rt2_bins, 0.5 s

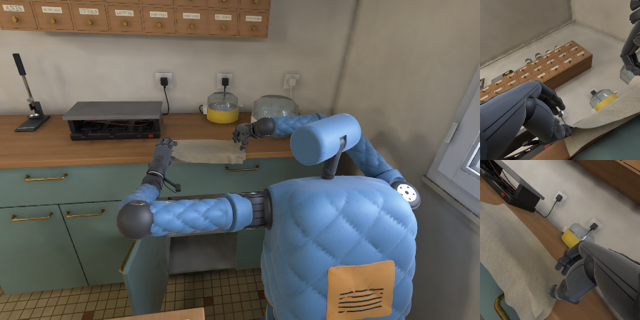R 602 213 905, 32 11 -94, 89 29 34, 30, tips 17 24 124, 26 70 125, 6 70 124, -15 70 121. L 551 496 911, 93 -24 -29, -28 8 -96, 32, tips 17 -22 124, 26 -71 126, 6 -71 126, -15 -72 122. Camera -451 408 1462, 84 -16 -51, -16 -99 5

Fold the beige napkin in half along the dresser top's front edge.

0 128 128 128 128 128 128 163 127 128 127 128 128 128 128 128 128 128 128 128 117 128 130 128 128 128 136 128 128 128 129 128 128 128 125 127 127 125 128
